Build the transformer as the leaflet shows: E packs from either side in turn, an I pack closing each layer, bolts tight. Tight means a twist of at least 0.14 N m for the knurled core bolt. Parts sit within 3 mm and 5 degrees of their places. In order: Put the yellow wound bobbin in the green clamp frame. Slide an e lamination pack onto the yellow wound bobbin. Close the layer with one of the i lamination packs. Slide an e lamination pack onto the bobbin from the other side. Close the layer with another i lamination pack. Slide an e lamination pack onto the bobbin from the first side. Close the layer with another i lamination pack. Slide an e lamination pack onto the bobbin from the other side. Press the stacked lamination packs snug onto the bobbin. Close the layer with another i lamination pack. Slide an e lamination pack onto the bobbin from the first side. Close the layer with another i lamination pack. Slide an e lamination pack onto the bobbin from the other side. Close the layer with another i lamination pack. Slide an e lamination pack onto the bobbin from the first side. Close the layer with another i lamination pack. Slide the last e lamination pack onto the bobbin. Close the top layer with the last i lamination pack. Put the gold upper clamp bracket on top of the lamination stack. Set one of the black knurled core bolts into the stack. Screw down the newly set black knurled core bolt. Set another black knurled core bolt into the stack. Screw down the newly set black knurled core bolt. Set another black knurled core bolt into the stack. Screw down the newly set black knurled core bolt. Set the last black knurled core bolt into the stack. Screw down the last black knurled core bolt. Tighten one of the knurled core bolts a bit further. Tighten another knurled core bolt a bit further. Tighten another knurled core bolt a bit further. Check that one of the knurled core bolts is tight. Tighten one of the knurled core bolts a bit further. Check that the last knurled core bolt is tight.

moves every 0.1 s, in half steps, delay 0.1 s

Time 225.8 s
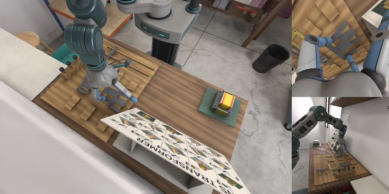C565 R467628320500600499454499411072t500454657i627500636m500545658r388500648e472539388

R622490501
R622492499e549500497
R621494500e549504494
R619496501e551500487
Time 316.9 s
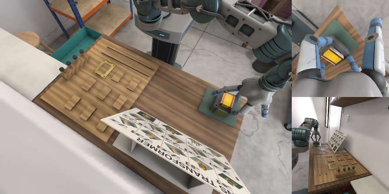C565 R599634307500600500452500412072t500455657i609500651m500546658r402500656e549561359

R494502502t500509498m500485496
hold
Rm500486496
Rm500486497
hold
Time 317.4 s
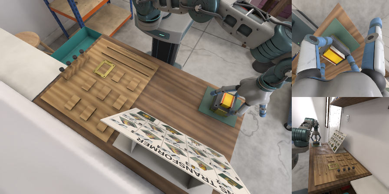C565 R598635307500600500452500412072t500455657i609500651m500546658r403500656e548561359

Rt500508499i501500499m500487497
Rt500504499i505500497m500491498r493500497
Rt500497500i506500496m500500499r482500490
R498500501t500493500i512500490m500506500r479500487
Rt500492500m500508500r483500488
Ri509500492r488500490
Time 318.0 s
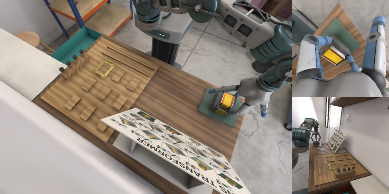C565 R598635307500600500452500412078t500451657i617500644m500548657r386500646e548561359

Rt500498500
Ri503500497m500501500r496500496
hold
R500498500
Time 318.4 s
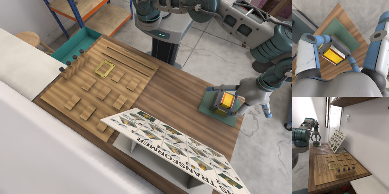C565 R598635307500600500452500412087t500447657i623500639m500553658r377500638e548561359

R500496500e498504501
R500486500e498500501
R498476501r500500501e500494500
R498470501e500488500
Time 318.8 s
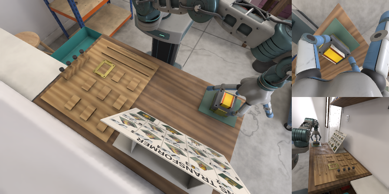C565 R598632307500600500452500412087t500447657i624500638m500553658r376500638e548561359

R500472500e500494500
R500484500e503496497
hold
Rr500500499
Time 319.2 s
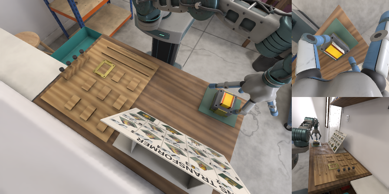C565 R598628307500600500452500412087t500447657i624500638m500553658r376500639e548560359

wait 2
R500498500t500494502i496500503m500506501r504500503
Rt500481503i487500510m500519503r513500510
Rt500468502i477500516m500532502r523500516
Rt500469499i474500516m500534499r525500516
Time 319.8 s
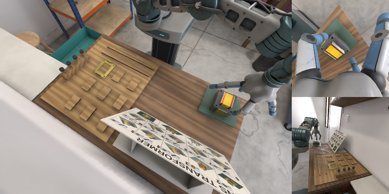C565 R598628307500600500452500412110t500434660i617500644m500564660r383500644e548559359

Rt500478497m500524497r519500511
Ri489500505r511500505
hold
hold
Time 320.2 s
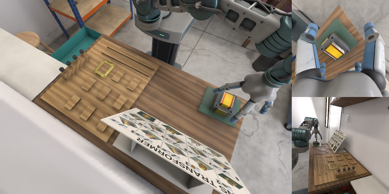C565 R598628307500600500452500412160t500407658i594500657m500592658r406500658e548559359

R493494503t500506500i494500500m500495500r506500500
R482486509t500512500i488500500m500489500r512500500
R458478518i488500500m500489500r511500500
R433476526t500510499i489500499m500490499r511500499
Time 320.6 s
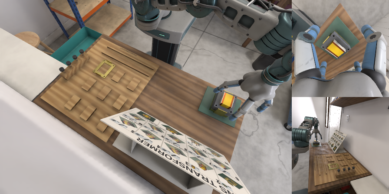C565 R595626309500600500452500412151t500416658i585500658m500586658r414500658e546558360

R408482533t500511499i489500499m500490499r510500499
R395490539t500511500i489500500m500489500r511500500
R389498541501502502500t500512500i488500500m500488500r512500500e413466552
R388504542t500513500i487500500m500488500r512500500
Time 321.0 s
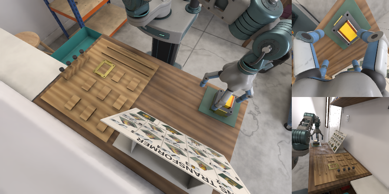C565 R575623316500600499452500412125t500429657i572500657m500573658r427500658e530549369

R388506542t500512500i488500500m500489500r512500500
R388504542t500512500i488500500m500489500r512500500
R388504539t500505500i489500500m500488500r512500500
R388504539503502500500t500505500i495500500m500495500r505500500e433476554
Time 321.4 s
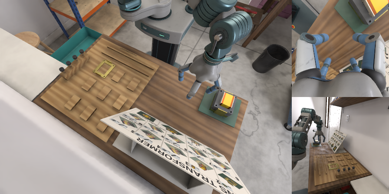C565 R551625325500600499451499413097t500444658i558500657m500560658r441500658e513542381

R389504541t500503500i496500500m500495500r505500500
R387504542t500503500i496500500m500496500r504500500
R387504542500502500500t500510499i484500498m500484498r516500498
R386504541t500504499i495500499m500495499r505500499
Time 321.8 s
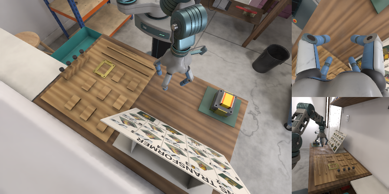C565 R527626334500600500451500413086t500448657i552500657m500553658r448500658e499536394

R386506541t500499500i503500500m500501500r498500500
R388510539
R389510541501502502500i505500501e460494546
R387508542m500502500
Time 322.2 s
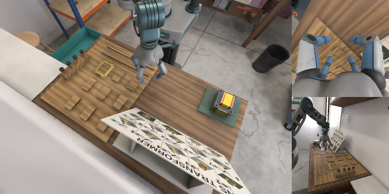C565 R502627343501600500450500413082t500449657i551500657m500550657r450500657e488531405

R387508542
R388510539
R388508539
R389508541501502502500
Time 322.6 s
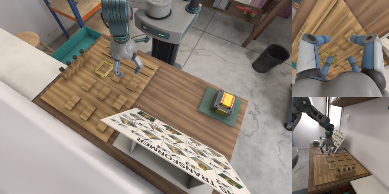C565 R477629352500600500449500414084t500449657i552500658m500552657r449500657e479529414

R392512541
R397516537500502500500
R413522532e470514517
R435528524
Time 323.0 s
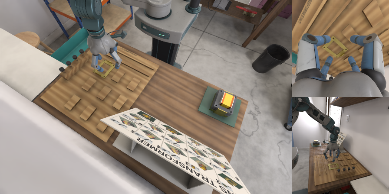C565 R454632360501600500448500414084t500449657i552500658m500552657r449500657e471529419

R461526516
R479520506
R491510505
hold
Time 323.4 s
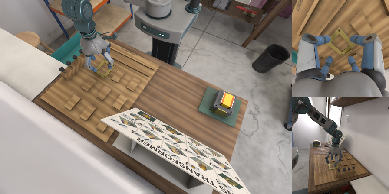C565 R447637363501600500448500414084t500449657i552500658m500552657r449500657e467532420

hold
hold
R500508497
R502516496500502500500
R502524496
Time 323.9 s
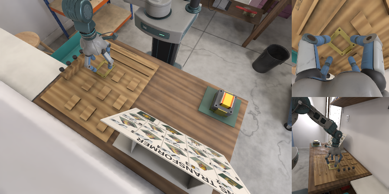C565 R447638363500600500448500414084t500449657i552500658m500552657r449500657e467532420

R503530497
R502524499
R502516499
hold
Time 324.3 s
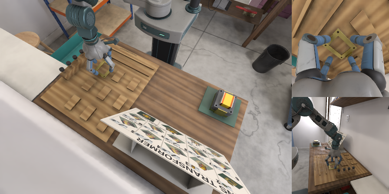C565 R447643362500600500448500415084t500449657i552500658m500552657r449500657e466534417

hold
hold
Rt500506500i494500500r506500500
Rt500512500i488500500r512500500
R500502500t500512500i488500500r512500500
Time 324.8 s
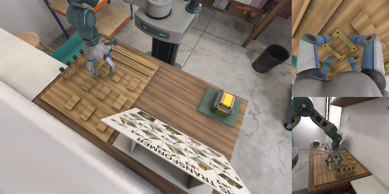C565 R447644362500600500448500415084t500449657i551500658m500552657r449500657e466535416

Rt500512500i488500500r512500500
R499502498t500505499i492500498m500490499r507500498
Rt500515495i477500491m500470493r523500491
Rt500525489i464500481m500455483r536500481
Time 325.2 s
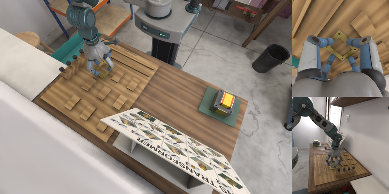C565 R447644363500600500448501415073t500460658i537500657m500552657r463500657e466535417

Rt500529487i465500479m500452479r535500480
Ri480500488r520500488
R500500500i496500499r504500499
R500496500
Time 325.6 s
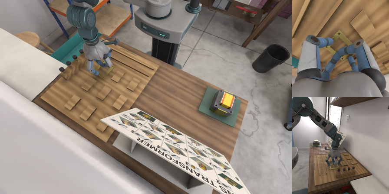C565 R447644362500600500448500415072t500459657i507500643m500550657r493500643e466534417

R501492502
R504476499
R515460496
R540448486
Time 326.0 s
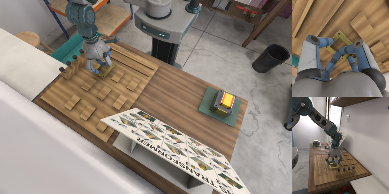C565 R448640362500600500447500415072t500459657i508500645m500550657r492500645e466533418

R566448477
R590456468
R606466463500498500500
R614472459
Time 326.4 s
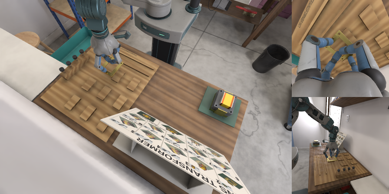C565 R464630357500600500448500415072t500459657i508500645m500550657r492500645e472529419

R617476457500498500500e540502473
R615480458e539506469
R615482461e539508466
R617482460502498499500e540510460
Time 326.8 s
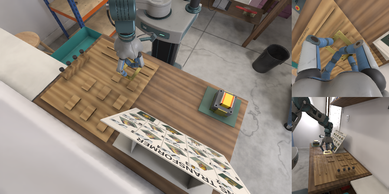C565 R489625348500600500449500414072t500459657i508500645m500550657r492500645e481528414

R617482460
R617484457500498500500
R615486458
R617488460499498498500
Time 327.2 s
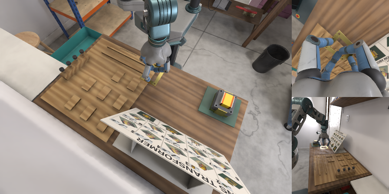C565 R514622339499600501449500414072t500459657i508500645m500550657r492500645e490531404

R617490460
R617490460499498498500e557532446
R617490460
R615488461500498500500
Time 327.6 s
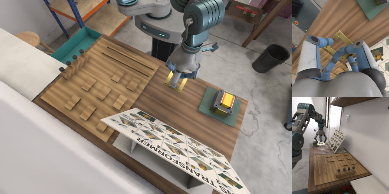C565 R540619330500600501450501413072t500459657i508500645m500550657r492500645e502536392

R615488458
R615488458497498500500
R615488461497498500500
R613494462
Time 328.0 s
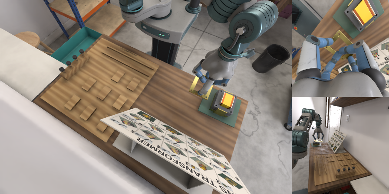C565 R565617321500600501451500413072t500459657i508500645m500550657r492500645e517542378

R609502463499498498500
R593512469e574540455
R574520476e560536469
R544528485e539526481
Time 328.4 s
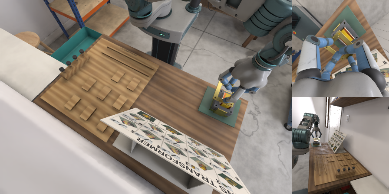C565 R587618314500600501452501412072t500459657i508500645m500550657r492500645e535550367

R524530491e518520493
R507522497
R501516502500498500500
hold
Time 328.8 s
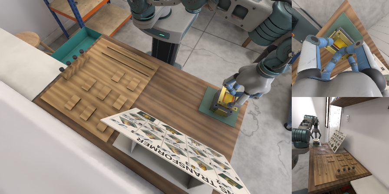C565 R591624312500600500452500412072t500459657i508500645m500550657r492500645e541555364

R500502500
hold
hold
R500500500497500500500
R502504499497502500500
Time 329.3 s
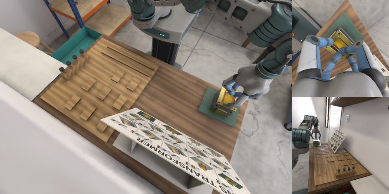C565 R591625312500600501453500412072t500459657i508500645m500550657r492500645e541555364

R503506497
R503508497
R500506500
R498502501
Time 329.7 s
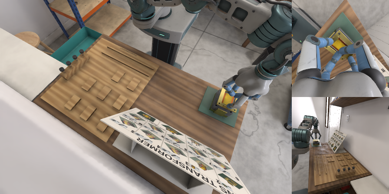C565 R592626312500600499452499412072t500459657i508500645m500550657r492500645e542556364

hold
R500500497
R502500499
R501500502
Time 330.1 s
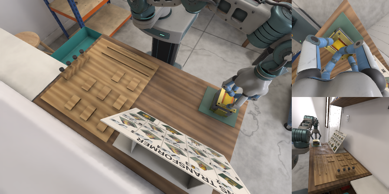C565 R592626312500600499452499412072t500459657i508500645m500550657r492500645e542556364

hold
R500500503
hold
R498502501
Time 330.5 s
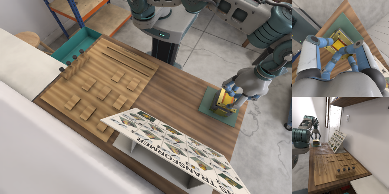C565 R592627312500600499452499412072t500459657i508500645m500550657r492500645e542556364

R499506498
R499510498
R500510500
R498508501
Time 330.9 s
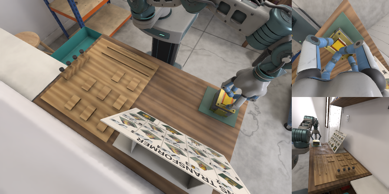C565 R592629312500600499452499412072t500459657i508500645m500550657r492500645e542556364

R498508501
R500508500
R500508500
hold
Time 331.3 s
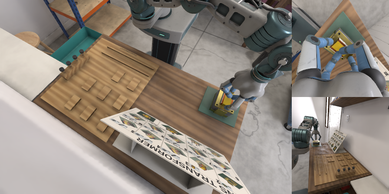C565 R592631312500600499452499412072t500459657i508500645m500550657r492500645e542557364

R500500500
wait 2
Rt500527488i497500498m500453480r503500498
Rt500515494i511500505m500467490r488500505
Rt500496500i535500512m500492499r465500512
Rt500485501i548500512m500507500r452500512
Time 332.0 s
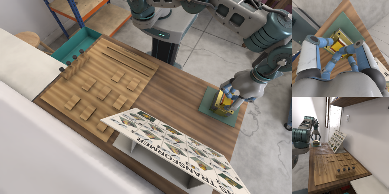C565 R592631312500600499452499412072t500458656i509500645m500550657r491500645e542557364

Rt500484501m500510500r461500508
Rt500485501m500512500
Rt500495500m500506500
Rt500500501m500501500
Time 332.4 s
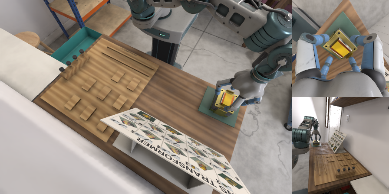C565 R592631312500600499452499412095t500442657i554500657m500556657r446500657e542557364

Rt500502500
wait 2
R498494501
R498484501
R500470500
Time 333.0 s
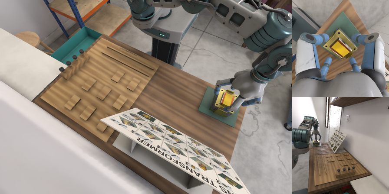C565 R592630312500600499452499412096t500443658i557500657m500558657r443500658e542557364

R500462500
R500468500
R500478500
R500490500
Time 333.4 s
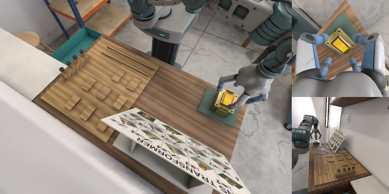C565 R592624312500600499452499412096t500443658i557500657m500558657r443500658e542554364

R500496500
hold
hold
R493492503t500508500i492500500m500491500r508500500
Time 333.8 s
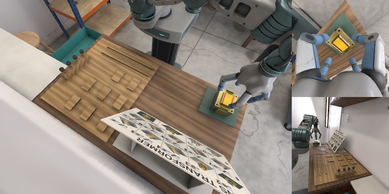C565 R592622312500600499452499412096t500443658i557500657m500558657r443500658e542554364

R481484505500498500500t500512500i488500500m500488500r512500500
R455476511500494500500t500512500i488500500m500488500r512500500
R430474518500492500500t500512500i488500500m500488500r512500500e442478527
R405480526500490500500t500512500i488500500m500488500r512500500
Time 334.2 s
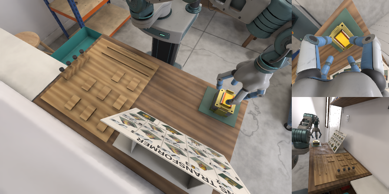C565 R585619314500600499455499411073t500455658i546500657m500546657r454500658e538551366

R390488530500488500500t500512500i488500500m500488500r512500500
R384496532500486500500t500512500i488500500m500488500r513500500
R383500530503486500500t500506500i489500500m500488500r511500500
R383502530503486500500t500506500i495500500m500495500r506500500
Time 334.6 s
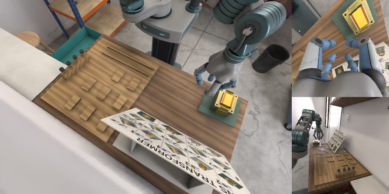C565 R562617320500600498463498407044t500470658i532500657m500532657r468500658e520543376

R383504530503488500500i496500500m500495500r504500500
R382504532501488502500t500507498i493500497m500493497r508500497e433478551
R379502531501486502500t500501500i499500500m500499500r502500500e434480556
R380502530501486502500i500500501m500500501
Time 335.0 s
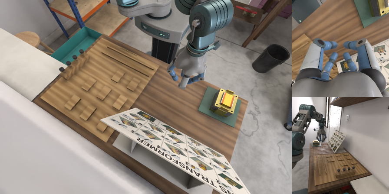C565 R536618327500600499473499404030t500476657i525500656m500525656r476500657e504537388

R382500529502486499500
R382502529503488500500
R380502530501488502500r499500500
R383502530501486502500
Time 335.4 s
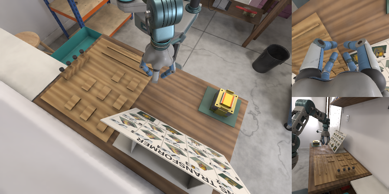C565 R510618333501600499483500401033t500474658i526500658m500526658r475500658e491532398

R385502529501486502500
R385504529501488502500e459496536
R383504530501488502500e461502534
R383504533500486500500
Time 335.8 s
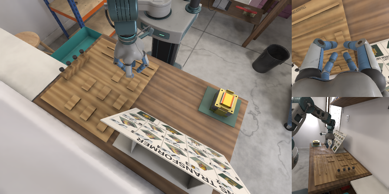C565 R485619340500600500493500400033t500474658i526500658m500526658r474500657e481530407

R383504533500486500500
R383504530501488502500
R385502529501488502500
R386502531501486502500
